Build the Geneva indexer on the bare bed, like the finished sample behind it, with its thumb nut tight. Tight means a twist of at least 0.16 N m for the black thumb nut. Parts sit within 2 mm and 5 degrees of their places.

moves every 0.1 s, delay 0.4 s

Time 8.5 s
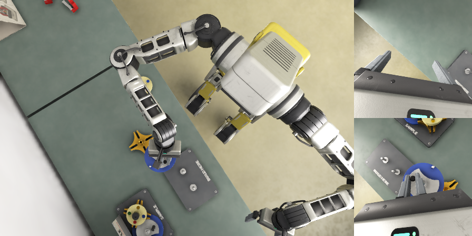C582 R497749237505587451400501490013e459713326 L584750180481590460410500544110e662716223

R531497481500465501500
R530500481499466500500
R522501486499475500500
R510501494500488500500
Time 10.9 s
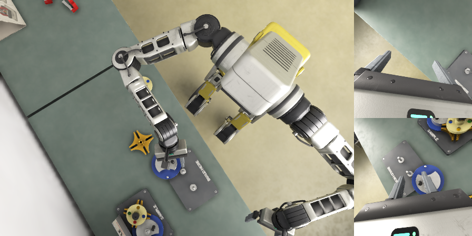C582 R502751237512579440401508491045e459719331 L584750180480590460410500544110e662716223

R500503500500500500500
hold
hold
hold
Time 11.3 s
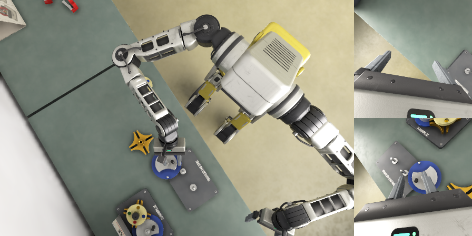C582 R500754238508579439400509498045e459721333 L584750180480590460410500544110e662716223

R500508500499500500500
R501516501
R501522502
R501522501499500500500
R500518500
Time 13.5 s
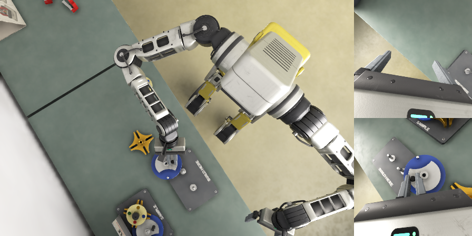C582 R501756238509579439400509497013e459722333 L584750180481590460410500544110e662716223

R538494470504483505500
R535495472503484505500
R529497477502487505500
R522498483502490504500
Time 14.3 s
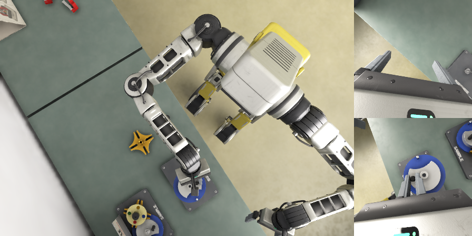C582 R526747218521586454409501459013e473712302 L584750180481590460410500544110e662716223

R500506500
R500503500
R499501500
hold
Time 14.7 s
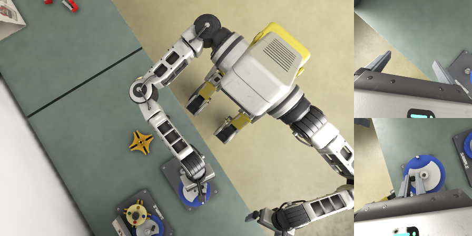C582 R529749216522587455410500455013e476713299 L584750180481590460410500544110e662716223

hold
hold
R500504501
R499509501
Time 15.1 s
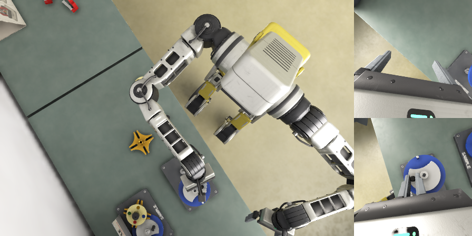C582 R529751216522587455410500455013e476714299 L584750180481590460410500544110e662716223

R499513501
R500513500
R500511500500501500500
R500509501
R500509501
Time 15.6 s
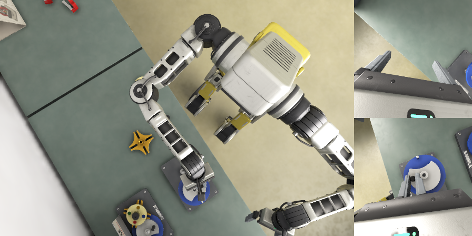C582 R528754216522587455410500455013e476715300 L584750180481590460410500544110e662716223

R500510500
R499512501
R500512501
R499510501500500501500
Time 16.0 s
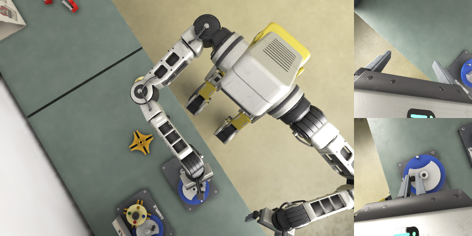C582 R529759216522586455410500456014e476718300 L584750180480590460410500544110e662716223

R499507501
R499503501
hold
hold
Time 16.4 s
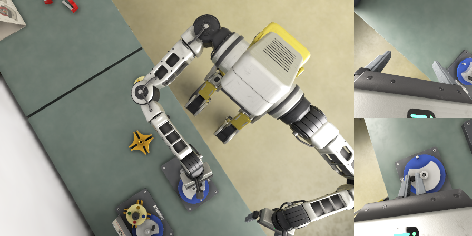C582 R529764216522587455410500456013e476721301 L584750180480590460410500544110e662716223

R499502500500500500519
hold
R500501500
hold
hold
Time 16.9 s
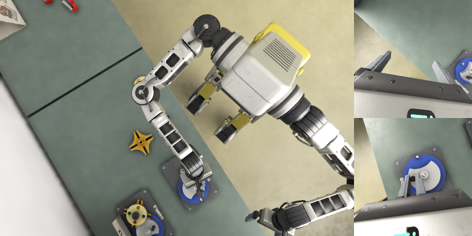C582 R529765216522586455410500456015e476721301 L584750180480590460410500544110e662716223

hold
R500493500
R499487501500501500500
R494481505500505500500
R485479509500510500504
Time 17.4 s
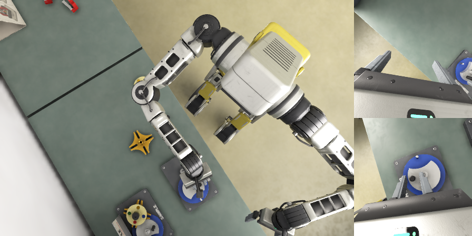C582 R528765216522587455410500456032e476721301 L584750180480590460410500544110e662716223

R472483517500518500500
R461491524501526500503
R454497529501531500500
R452500531500533500503
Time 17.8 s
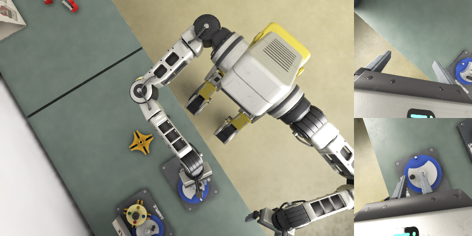C582 R526758218519586453407500463037e474718302 L584750180480590460410500544110e662716223

R451501532500533500500
R451501533500533500503
R451501533501534500500
R451501534501534500500
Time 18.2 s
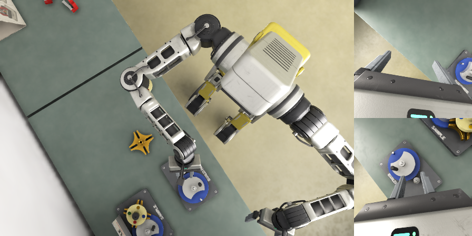C582 R507756229498587450400500505043e465716314 L584750180480590460410500544110e662716223

R451501534501533500500
R452501534500533500500
R457503531500530500500e495497519
R465504526501525500500
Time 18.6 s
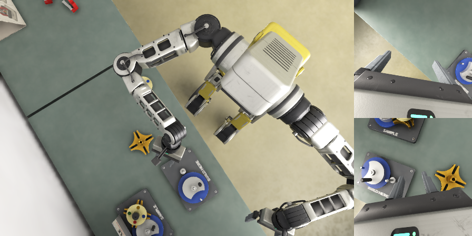C582 R486756243475587457414500551046e460717326 L584750180480590460410500544110e662716223

R477506517501516500500
R488509509501509500500
R495508504
R499505501
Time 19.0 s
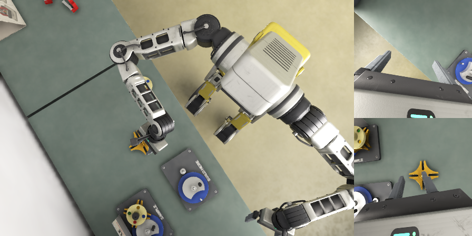C582 R468757256459587472444501583046e457716335 L584749180480590460410500544110e662716223

hold
hold
hold
R500510500
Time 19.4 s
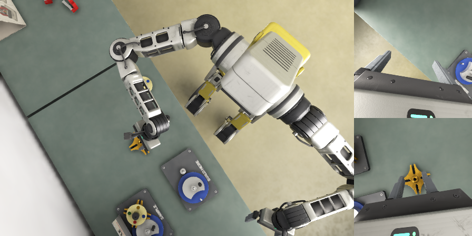C582 R464760259457587476451500587046e457717337 L584750180480590460410500544110e662716223

R501519500
R501524500
R500522500
R500516500
R500509500
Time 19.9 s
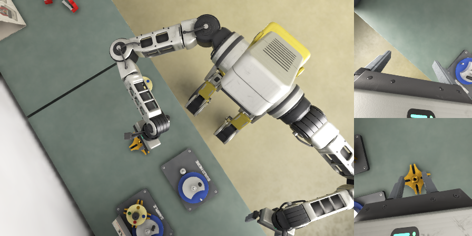C582 R465763259457587476451500587046e457719337 L584750180480590460410500544110e662716223

R500504500
hold
hold
hold
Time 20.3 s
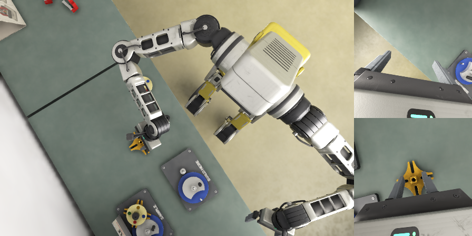C582 R465770259457587476451500587046e458722338 L584750180481590460410500544110e662716223

R500500500500500500460
R500500500500500500460
R500500500500500500463
hold
R501497500
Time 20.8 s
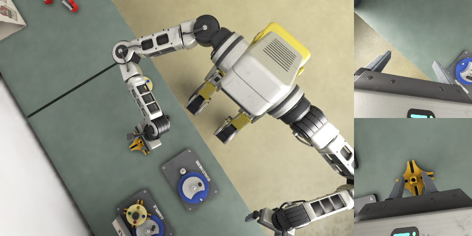C582 R465771259457587476451500587037e458723338 L584750180480590460410500544110e662716223

R501492499
R506483495499497501500
R515476489499492501500
R526472482500486500500
R534473476500481500500
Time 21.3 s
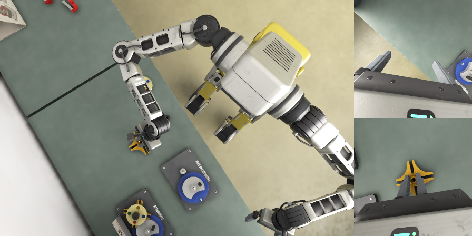C582 R465771259457587476451500587017e458722337 L584750180481590460410500544110e662716223

R540476472500478500500
R543478470500477500500e507488471
R544480470500477500500e509487470
R543484471499477500500
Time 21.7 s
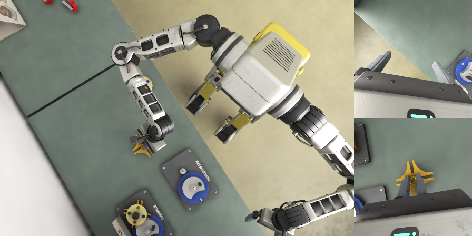C582 R473761253461587470438500579017e458718331 L584750180481590460410500544110e662716223

R541488472499478500500
R537492475500480500500
R532495478500483500500
R526497483499487500500
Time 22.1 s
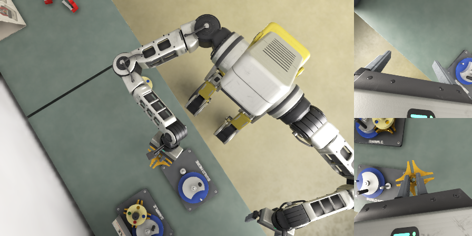C582 R491753241473587459416500554017e462714319 L584749180481590460410500544110e662716223

R518499488499490500500
R512502493500493500500
R507505496
R503507498
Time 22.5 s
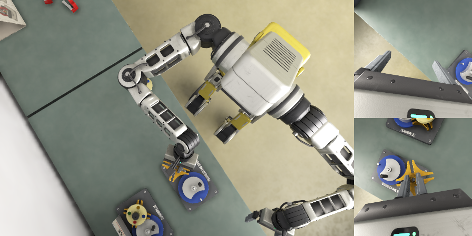C582 R506750231486587453404500528017e467713310 L584750180481590460410500544110e662716223

R501507500
R500505501
hold
hold
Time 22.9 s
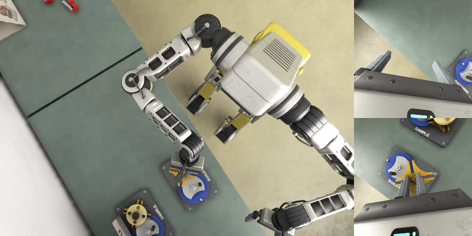C582 R511752228490587452402500520017e469714308 L584750180481590460410500544110e662716223

R500499500
hold
R500499500500499500500
hold
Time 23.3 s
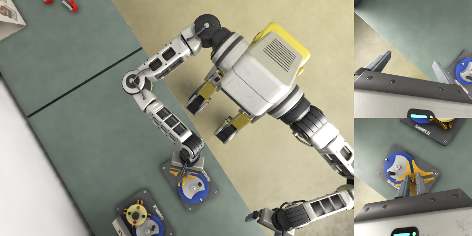C582 R511754228490587452402500521017e469715308 L584750180481590460410500544110e662716223

hold
R500500501
R500502501
R500504501
R500505501
R500504500
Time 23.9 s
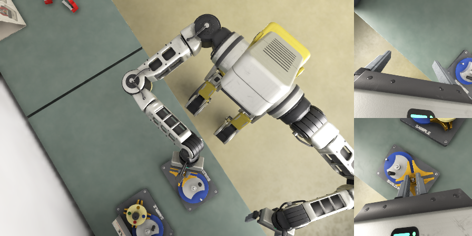C582 R511754228490587452402500520017e469715308 L584750180480590460410500544110e662716223

R501503500
R501503500
R500503501
hold
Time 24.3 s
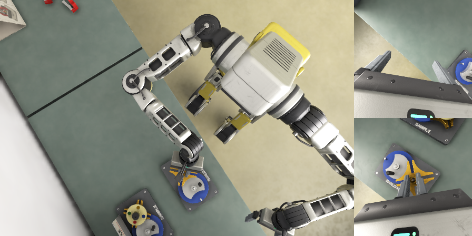C582 R511756228490587452402500520017e469717308 L584750180481590460410500544110e662716223

hold
hold
R500503500
R500507500
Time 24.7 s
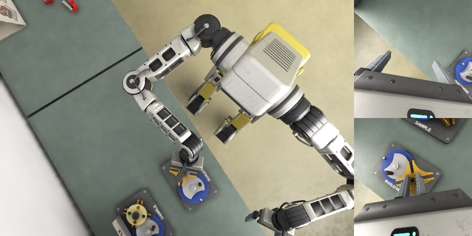C582 R511758228490587452402500520017e469717308 L584750180481590460410500544110e662716223

R500509500
R500509501
R501509501
R500509500
R500508500
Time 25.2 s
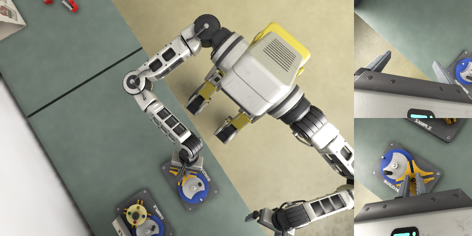C582 R511761228490587452402500520017e469719309 L584750180481590460410500544110e662716223

R500508501
R500509501
hold
hold
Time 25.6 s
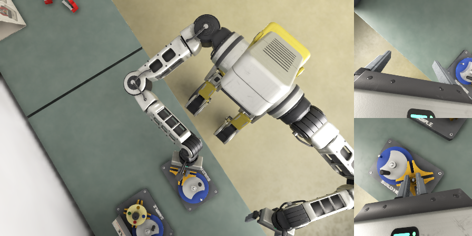C582 R511764228490587451402500520017e469721309 L584749180480590460410500544110e662716223

R500504500
R500500500
R500492500
R500483500
R500478500
R501479500
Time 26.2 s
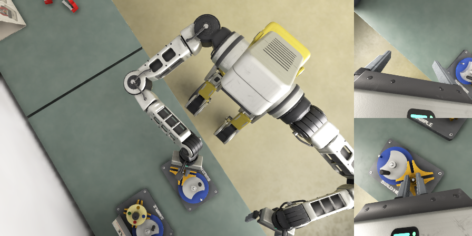C582 R511764228490587451402500520017e469721309 L584750180480590460410500544110e662716223

R501484500
R500488500
R500493501
R500496501
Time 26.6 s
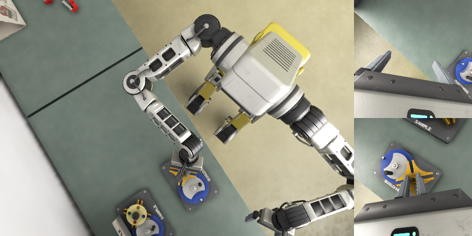C582 R511757228490587452402500520017e469717308 L584750180481590460410500544110e662716223

R500497500
hold
hold
hold
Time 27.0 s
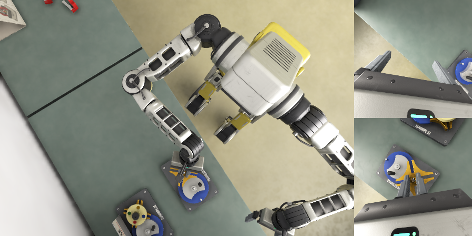C582 R511754228490587452402500520017e469716308 L584750180481590460410500544110e662716223

R500501500500501500500
R500504500
R501506500
R500506500
R500505500
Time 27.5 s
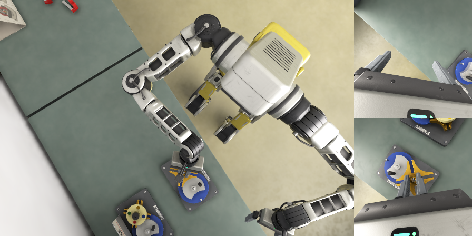C582 R511754228490587452402500520017e469715308 L584750180481590460410500544110e662716223

R500503501
R500502501
R500503501
hold
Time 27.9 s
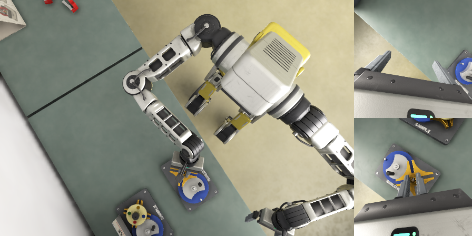C582 R511757227490587452402500520017e469717308 L584750180481590460410500544110e662716223

R500500500
R500499500
hold
R500499500
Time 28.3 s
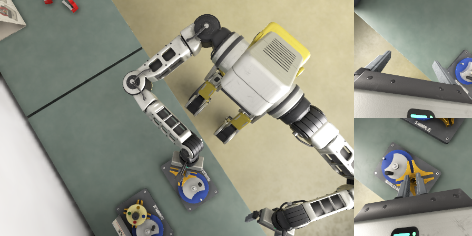C582 R511758228490587452402500521017e469718308 L584750180480590460410500544110e662716223

R500502500
R500507500
R500510500
R500510500
R500509500
R500508500
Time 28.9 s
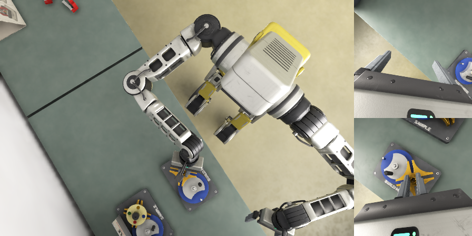C582 R511759228490587452402500520017e469719308 L584750180480590460410500544110e662716223

R500508500
R500508500e500500500
hold
R500500500
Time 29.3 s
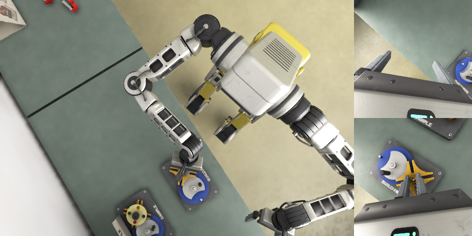C582 R511764228490587452402500521017e470721309 L584750180480590460410500544110e662716223

hold
hold
R500501500500500500515
hold
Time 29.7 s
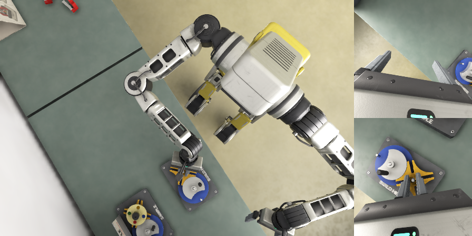C582 R511766228490587452402500521017e470721309 L584750180480590460410500544110e662716223

hold
hold
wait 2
R500494501
R499486503500500500503
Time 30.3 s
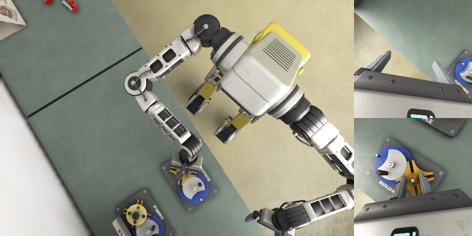C582 R511766228490587452402500521032e470721309 L584750180480590460410500544110e662716223

R495479512500498500500
R489477523500495500505
R483483536501493500500
R479492546502492500504
R477499551502491500500
R476501552502490500505
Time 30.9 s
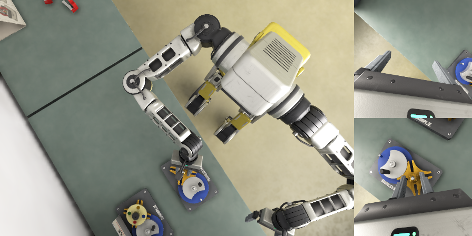C582 R509760231491587452402500518040e466717313 L584750180480590460410500544110e662716223

R475502551502490499500
R472503550502490499505
R468503548502489500500
R465503546502489500504e507487565
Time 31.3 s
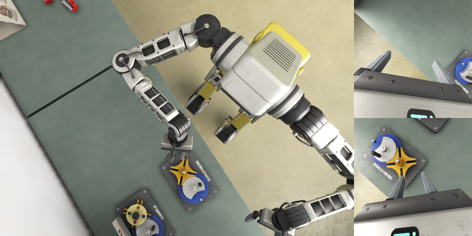C582 R500757250496588452400499506049e457716336 L584750180480590460410500544110e662716223

R466502546502490500500
R468502547502491500500
R472502549502491500500
R475502552502491500500
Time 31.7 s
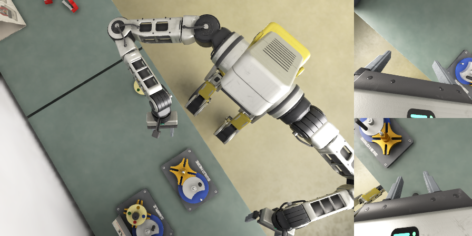C582 R487757271504589455400500491058e456712365 L584750180480590460410500544110e662716223

R480502554502491501500
R484502555501491501503
R490503552501491501500
R494504547502492500500e531489531
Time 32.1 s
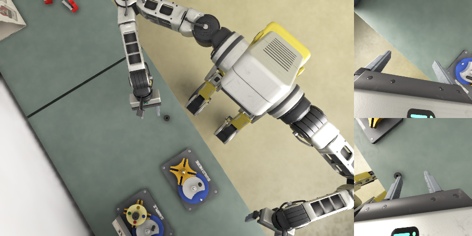C582 R474758292510590458403500477058e465707390 L584750180480590460410500544110e662716223

R497507532502494500500
R498509517501496500500
R500508507
R500506502
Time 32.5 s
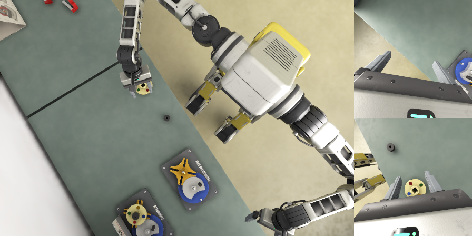C582 R468759315514591461406500465061e479700407 L584750180480590460410500544110e662716223

hold
R500501500
hold
hold
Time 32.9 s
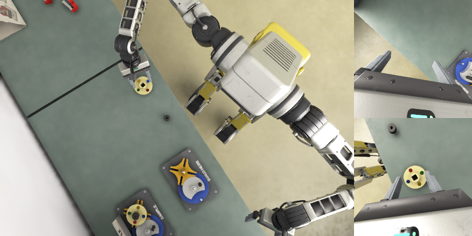C582 R468762321516591462408500461061e482699409 L584750180480590460410500544110e662716223

R500510500
R499519500
R499523500
R499522500
R500516500
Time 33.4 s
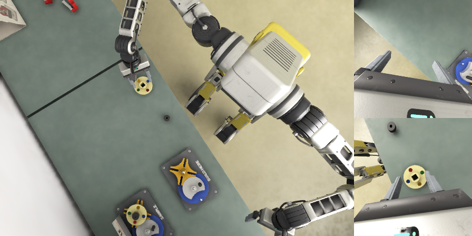C582 R468763321516591462408500461061e482699409 L584750180480590460410500544110e662716223

R500509500
R500504500
hold
hold
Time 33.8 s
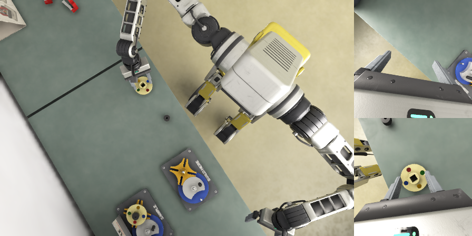C582 R467773321516591463408500461061e480700407 L584750180480590460410500544110e662716223

hold
R500500500500500500460
R500500500500500500460
R500500500500500500460
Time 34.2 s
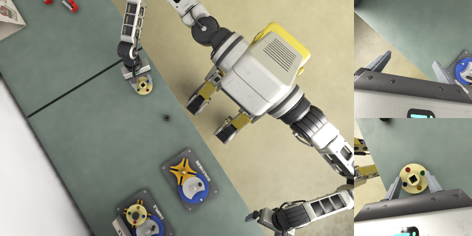C582 R467774321516591463408500461061e479700407 L584750180480590460410500544110e662716223

hold
R500497500
R501492499500501500500
R502486492500503500500
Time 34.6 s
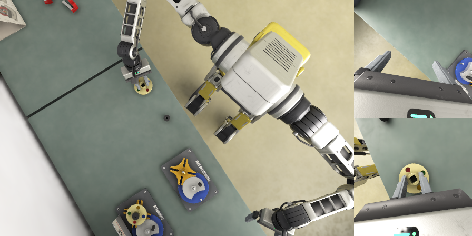C582 R467774321516591463408500461031e479700407 L584750180480590460410500544110e662716223

R504482481500505500500
R505482467500508500500
R506487456500511500500
R508491449500513500500
R510492447499513500500
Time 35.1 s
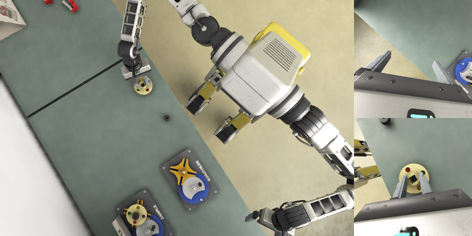C582 R468770319515591462407500464031e478700406 L584749180480590460410500544110e662716223

R515492448499513500500
R519492450500514500500e473512448
R524492452500514500500
R529492455500514500500
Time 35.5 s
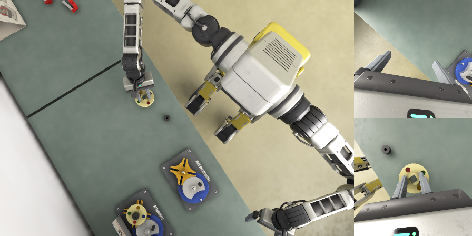C582 R471765300509591460402500479031e466707391 L584750180481590460410500544110e662716223

R532492458500515500500
R533491460499516500500
R533491459499516500500
R530491456500515500500
